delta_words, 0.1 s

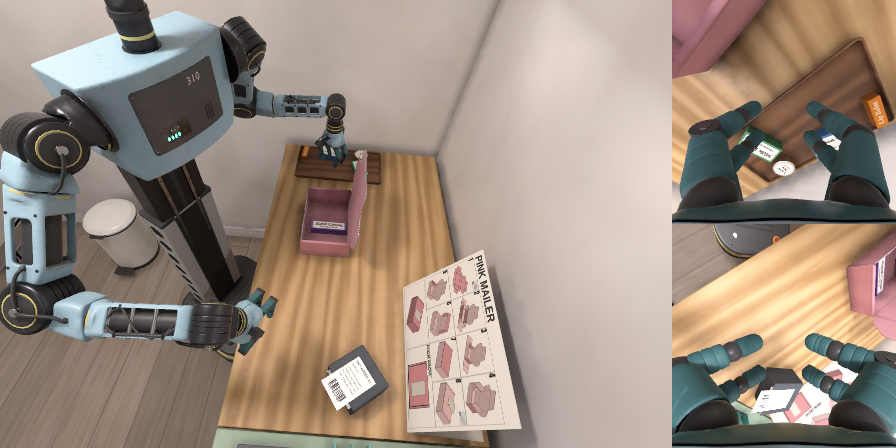R -134 766 290, 22 90 38, 47 -44 77, 36, tips 19 -26 111, 19 26 111, -19 26 110, -19 -26 111. L 39 832 960, 0 100 -1, -73 1 69, 46, tips 19 31 131, 19 -31 131, -19 -31 131, -19 31 131. Base. Camera 950, 5 79 61, 100 -6 0

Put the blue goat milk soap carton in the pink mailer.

R right 0 close 1t500500499i500500499m500499500r500500499 L right 2 down 1 away 83 tipaway 1 ccw 17 open 1t500500500m500500500r500500500 B500500500
